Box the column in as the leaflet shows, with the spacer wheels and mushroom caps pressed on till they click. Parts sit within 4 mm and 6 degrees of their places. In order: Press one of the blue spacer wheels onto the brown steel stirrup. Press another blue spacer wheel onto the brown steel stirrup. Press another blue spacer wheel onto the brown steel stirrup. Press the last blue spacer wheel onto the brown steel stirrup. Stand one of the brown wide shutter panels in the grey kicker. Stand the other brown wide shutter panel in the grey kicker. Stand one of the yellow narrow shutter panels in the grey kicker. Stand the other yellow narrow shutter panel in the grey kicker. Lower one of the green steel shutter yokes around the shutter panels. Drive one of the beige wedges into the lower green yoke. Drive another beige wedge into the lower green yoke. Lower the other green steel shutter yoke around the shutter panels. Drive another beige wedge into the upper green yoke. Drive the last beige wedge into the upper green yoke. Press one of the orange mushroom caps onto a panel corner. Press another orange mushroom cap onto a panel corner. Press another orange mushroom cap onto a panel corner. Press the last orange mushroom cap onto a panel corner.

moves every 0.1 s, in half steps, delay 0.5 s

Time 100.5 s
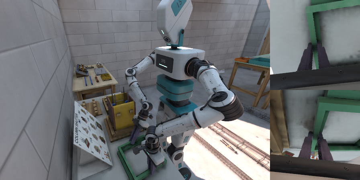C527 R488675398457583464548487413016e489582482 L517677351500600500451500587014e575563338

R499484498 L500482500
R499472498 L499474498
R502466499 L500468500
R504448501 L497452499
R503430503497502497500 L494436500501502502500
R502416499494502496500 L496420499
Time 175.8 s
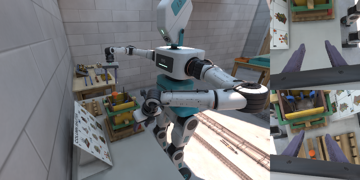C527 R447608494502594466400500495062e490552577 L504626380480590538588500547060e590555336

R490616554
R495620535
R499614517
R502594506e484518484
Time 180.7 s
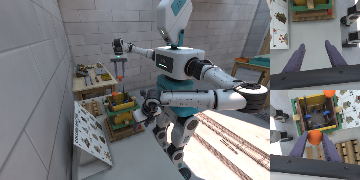C527 R472585471502594467400500495042e483541565 L504625380480591537588500547060e590555336

R517536467
R505526490
hold
R500502500
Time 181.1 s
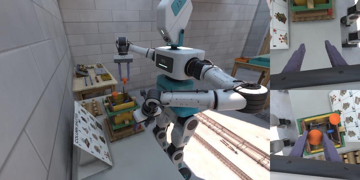C527 R482585449502594467400500495042e476535544 L504626380480591537588500547060e590555336

hold
hold
hold
R501510496
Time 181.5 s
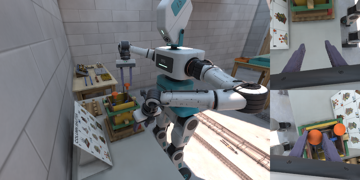C527 R484590444502594466400500495042e474537540 L504625380480591538588500547060e590555336

R503520491e499500490
R504522492
R501516496
R499510498
R500506500
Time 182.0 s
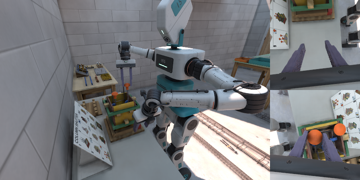C527 R484590444502594466400500494042e474538540 L504626380480590538588500547060e590555336

hold
hold
R499502498
R499498498
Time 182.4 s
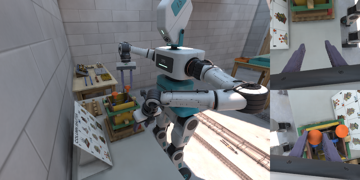C527 R485594442502594466400500494042e474538539 L504625380480591538588500547060e590555336

hold
R498500501
R500502500
R500506500
hold
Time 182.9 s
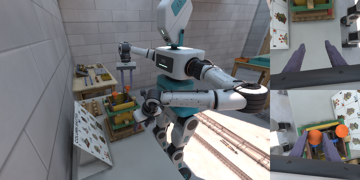C527 R485594443502594466400501494042e474538539 L504626380480591538588500547060e590555336

hold
R500504500
R500500500
R501500502
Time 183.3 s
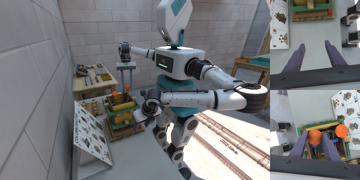C527 R485594443502594466400500494042e474538539 L504625380480591538588500547060e590555336

R501502502
R501504502
R501506502
R500506500
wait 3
R500512500
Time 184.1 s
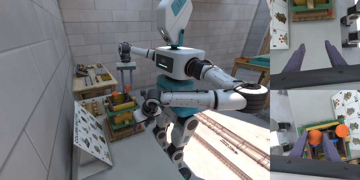C527 R485594443502594466400500494042e474539540 L504626380480590538588500547060e590555336

R500522500
R502526499
R502526499
R500524500
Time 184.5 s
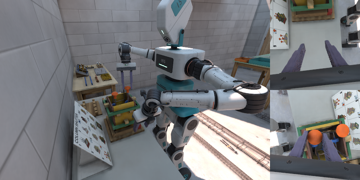C527 R485595443502594466400500494042e474539540 L504626380480590538588500547060e590555336

R500520500
R502516499
hold
hold
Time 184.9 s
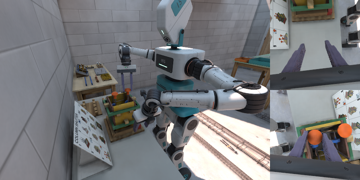C527 R485600443502594466400500495042e473541540 L504626380480591538588500547060e590555336

R502514499502500499515
R500512500502500499514
R500508500
R500506500
hold
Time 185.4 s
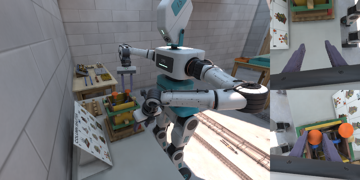C527 R485601443502594465400500495042e473542540 L504626380480591537588500547060e590555336

hold
hold
hold
R500468500e504478501
R494440508
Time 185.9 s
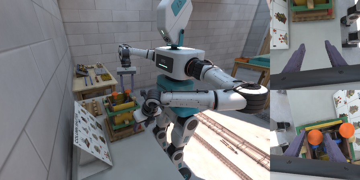C527 R485602443502594466400501495056e473542540 L504626380480591538588500547060e590555336

R474444542
R455464580
R443480601
R438492607e534520596
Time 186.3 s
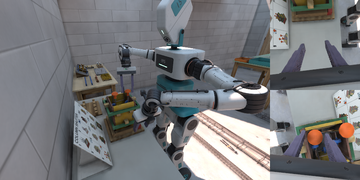C527 R485601443503594466400501495056e473540540 L504626380480591538588500547060e590555336

R436502607e540518590
R438510607502500499506
R446530604
R451550600
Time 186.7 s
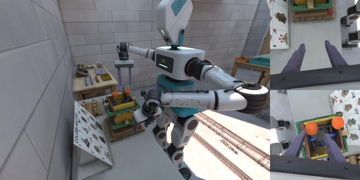C527 R478590455502594466400500495056e478541554 L504626380480590538588500547060e590555336

R451562596
R452568591501500502500
R453574587
R455576586
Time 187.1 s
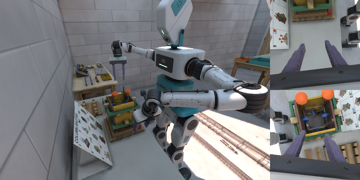C527 R464591479503594465400501494056e488546573 L504626380480590538588500547060e590555336

R457576586
R458576585
R460580583
R460586578
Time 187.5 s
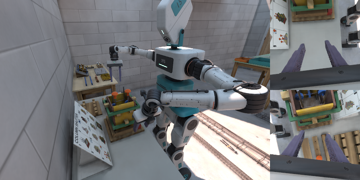C527 R454605500503594465400501494062e497554584 L504626380480590538588500547060e590555336

R466596568e498508501
R474606557
R484608535
R497606516
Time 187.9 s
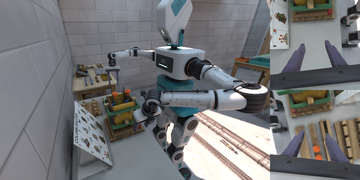C527 R445623519503594465400501494062e503557589 L504626380480590538588500547060e590555336

R499586504
R496560501
R496532499
hold
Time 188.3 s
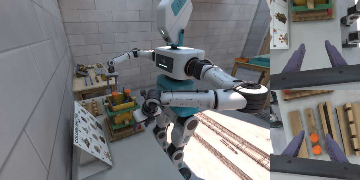C527 R438645534503594465400501494062e501561587 L504625380480590538588500547060e590555336

hold
hold
hold
hold
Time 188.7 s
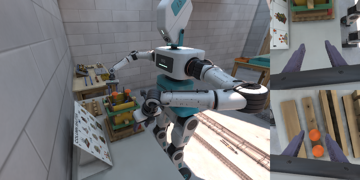C527 R438662535503594466400501494062e498565584 L504626380480591538588500547060e590555336

R501520496
R502540493
R502546493
R503542497e484510484
R501534497e487506487
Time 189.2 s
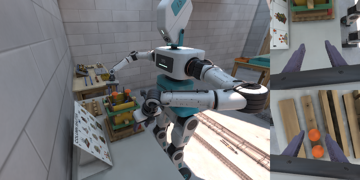C527 R438662535502594466400500494062e498565584 L504626380480591538588500547060e590555336

R499524496501500502460e493510492
R499514498500500500460
R500506500500500500460
R500504500500500500460
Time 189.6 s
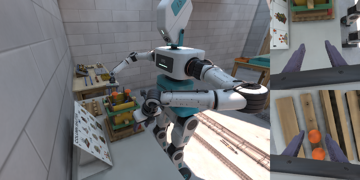C527 R438670533502594466400501494062e496568581 L504626380480591538588500547060e590555336

R500502500500500500490
R500502500500500500490
R500502500500500500490
hold
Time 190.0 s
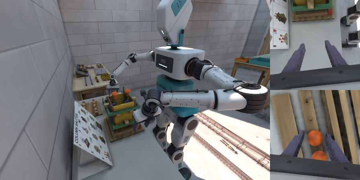C527 R438675533502594466400500494045e494570580 L504625380480590538588500547060e590555336

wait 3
R500488500
R500472500
R500454500
R502438499
R500410487
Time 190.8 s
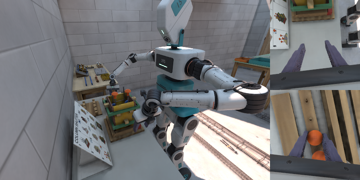C527 R438675533502594466400500494042e494570580 L504626380480590538588500547060e590555336

R500386475
R501376466
R503380463
R503382465e499472503
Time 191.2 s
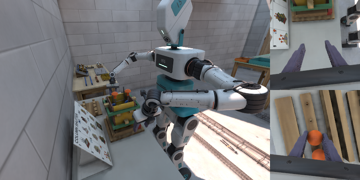C527 R438665533502594466400500495042e497566583 L504626380480590538588500547060e590555336

R503384465
R503382465
R504382461
R507388445
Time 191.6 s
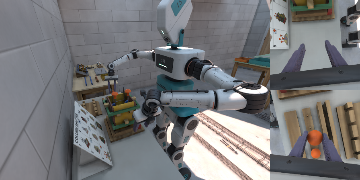C527 R438639526501594466400500495042e501560587 L504626380480590538588500547060e590555336

R512400427e465468465
R515418405
R518436389
R523454383
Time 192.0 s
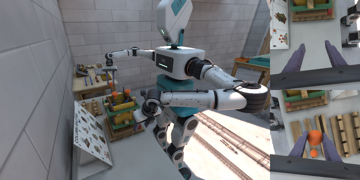C527 R439613519502594466400500495042e499554585 L504626380480591538588500547060e590555336

R527466384
R530468381e459470427
R532466380e464464421
R533476384e470470421
